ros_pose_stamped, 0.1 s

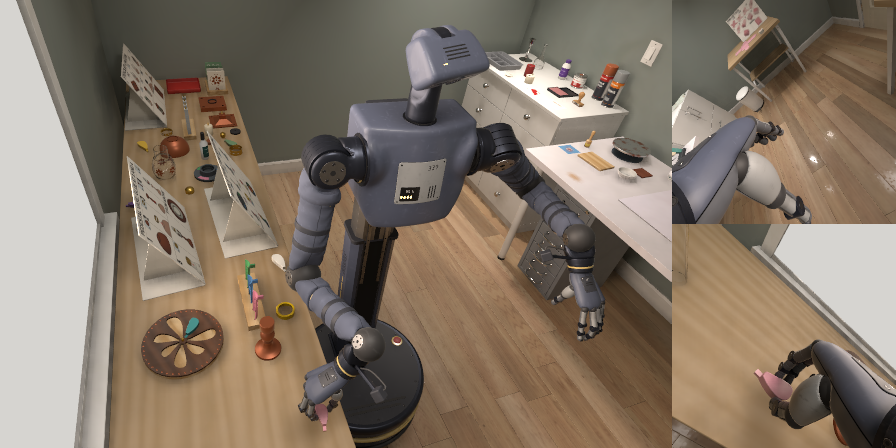R 438 -305 876, 1 0 -100, 12 -99 0, 22, tips 15 26 124, 24 63 125, 7 64 125, -10 41 58, -22 41 52. L 387 381 972, 0 0 -100, -100 0 0, 96, tips 15 12 123, 21 -106 124, 4 -106 125, -13 -107 122, -28 -104 102. Base. Camera 917 -477 1890, -72 24 -65, 26 96 7
right_pose: {position: {x: 0.4385, y: -0.3052, z: 0.8761}, orientation: {x: -0.998, y: -0.058, z: -0.003, w: 0.001}}
right_gripper: {position: 0.0223}
right_thumb: {thumb_x: 0.0154, thumb_y: 0.0263, thumb_z: 0.1240}
right_index: {index_x: 0.0239, index_y: 0.0634, index_z: 0.1254}
right_middle: {middle_x: 0.0067, middle_y: 0.0639, middle_z: 0.1250}
right_ring: {ring_x: -0.0104, ring_y: 0.0413, ring_z: 0.0576}
right_little: {little_x: -0.0215, little_y: 0.0407, little_z: 0.0523}
left_pose: {position: {x: 0.3867, y: 0.3809, z: 0.9722}, orientation: {x: 0.707, y: -0.707, z: 0.000, w: 0.000}}
left_gripper: {position: 0.0960}
left_thumb: {thumb_x: 0.0150, thumb_y: 0.0120, thumb_z: 0.1231}
left_index: {index_x: 0.0211, index_y: -0.1057, index_z: 0.1242}
left_middle: {middle_x: 0.0040, middle_y: -0.1062, middle_z: 0.1253}
left_ring: {ring_x: -0.0126, ring_y: -0.1069, ring_z: 0.1215}
left_little: {little_x: -0.0282, little_y: -0.1044, little_z: 0.1022}
base: {forward: 0.0000, left: 0.0000, turn_left: 0.000}

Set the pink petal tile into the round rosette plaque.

right_pose: {position: {x: 0.4220, y: -0.3367, z: 0.8741}, orientation: {x: -1.000, y: 0.008, z: -0.003, w: 0.000}}
right_gripper: {position: 0.0076}
right_thumb: {thumb_x: 0.0152, thumb_y: 0.0330, thumb_z: 0.1226}
right_index: {index_x: 0.0229, index_y: 0.0606, index_z: 0.1248}
right_middle: {middle_x: 0.0065, middle_y: 0.0601, middle_z: 0.1238}
right_ring: {ring_x: -0.0106, ring_y: 0.0416, ring_z: 0.0573}
right_little: {little_x: -0.0211, little_y: 0.0407, little_z: 0.0522}
left_pose: {position: {x: 0.3868, y: 0.3807, z: 0.9723}, orientation: {x: 0.707, y: -0.707, z: 0.000, w: 0.000}}
base: {forward: 0.0002, left: 0.0000, turn_left: -0.001}
